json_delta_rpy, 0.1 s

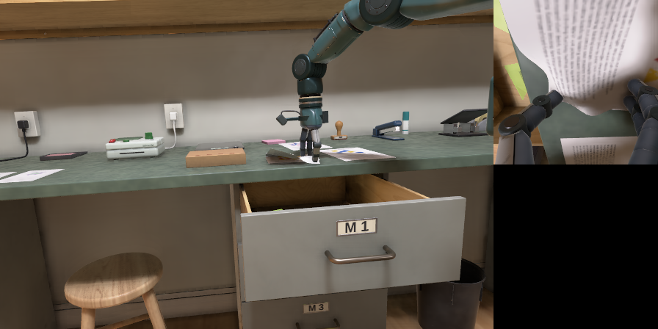R 556 296 200, -2 -2 -100, 100 0 -2, 63, tips 0 -20 122, 10 58 122, -10 56 122. Camera -228 532 336, 98 -8 -18, -9 -99 -5

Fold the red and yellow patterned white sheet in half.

{"arm": {"grip": 0.42}}
